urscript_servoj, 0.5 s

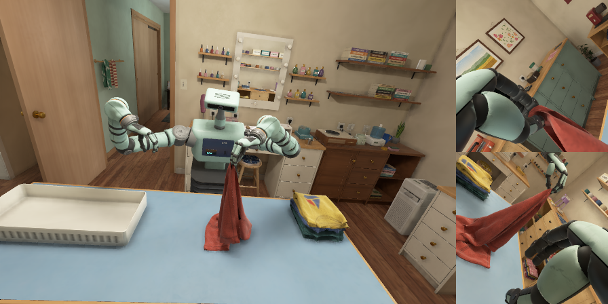R joints 68 71 4 91 150 -120 20, 501 -304 1151, 13 25 -96, 44 85 28, 42, tips 12 12 104, 18 67 106, 3 67 105. L joints 106 49 -46 79 102 -69 31, 644 24 1190, 32 -32 -89, -62 64 -45, 0, tips 12 -38 102, 17 -48 105, 4 -45 104. Torso joints 161. Base. Camera 1281 -91 1514, -91 12 -41, 8 99 11
servoj([1.1850, 1.2378, 0.0746, 1.5832, 2.6265, -2.0879, 0.3553]) # right
rq_move(121) # right
set_thumb([0.012, 0.012, 0.104]) # right
set_index([0.018, 0.067, 0.106]) # right
set_middle([0.003, 0.067, 0.105]) # right
servoj([1.8527, 0.8630, -0.8097, 1.3874, 1.7857, -1.1968, 0.5334]) # left
rq_move(255) # left
set_thumb([0.012, -0.038, 0.102]) # left
set_index([0.017, -0.048, 0.105]) # left
set_middle([0.004, -0.045, 0.104]) # left
set_torso([0.161])
set_base([0.000, 0.000, 0.0000])

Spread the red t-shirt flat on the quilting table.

servoj([1.1902, 1.2392, 0.0720, 1.5850, 2.6221, -2.0887, 0.3561]) # right
rq_move(120) # right
servoj([1.8162, 0.7972, -0.9019, 1.4049, 1.7095, -1.1597, 0.5841]) # left
set_thumb([0.015, -0.052, 0.096]) # left
set_index([0.017, -0.034, 0.099]) # left
set_middle([0.004, -0.042, 0.102]) # left
set_base([0.000, 0.000, 0.0001])
